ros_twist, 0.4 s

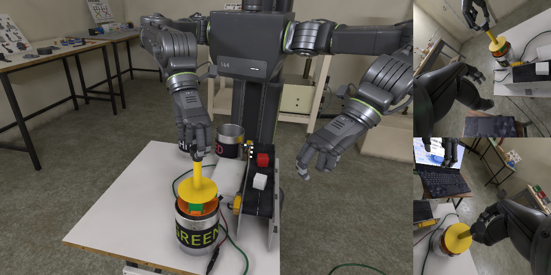R 633 121 928, 0 0 -100, 64 77 0, 24, tips 13 19 104, 20 55 105, 5 56 105, -8 36 47, -18 35 43. L 548 340 902, 0 0 -100, -77 64 0, 44, tips 13 -11 104, 20 -68 106, 5 -68 105, -8 -34 55, -19 -34 49. Base. Camera 1010 344 1196, -77 -42 -48, -48 87 2

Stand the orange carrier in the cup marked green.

right_twist: {linear: {x: 0.001, y: 0.001, z: -0.028}, angular: {x: 0.00, y: 0.00, z: 0.00}}
right_gripper: {position: 0.009}
right_thumb: {thumb_x: 0.000, thumb_y: 0.000, thumb_z: 0.000}
right_index: {index_x: 0.000, index_y: 0.000, index_z: 0.000}
right_middle: {middle_x: 0.000, middle_y: 0.000, middle_z: 0.000}
right_ring: {ring_x: 0.000, ring_y: 0.000, ring_z: 0.000}
right_little: {little_x: 0.000, little_y: 0.000, little_z: 0.000}
left_twist: {linear: {x: 0.000, y: 0.000, z: 0.000}, angular: {x: 0.00, y: 0.00, z: 0.00}}
left_gripper: {position: 0.044}
left_thumb: {thumb_x: 0.000, thumb_y: 0.000, thumb_z: 0.000}
left_index: {index_x: 0.000, index_y: 0.000, index_z: 0.000}
left_middle: {middle_x: 0.000, middle_y: 0.000, middle_z: 0.000}
left_ring: {ring_x: 0.000, ring_y: 0.000, ring_z: 0.000}
left_little: {little_x: 0.000, little_y: 0.000, little_z: 0.000}
cmd_vel: {linear: {x: 0.000, y: 0.000}, angular: {z: 0.000}}
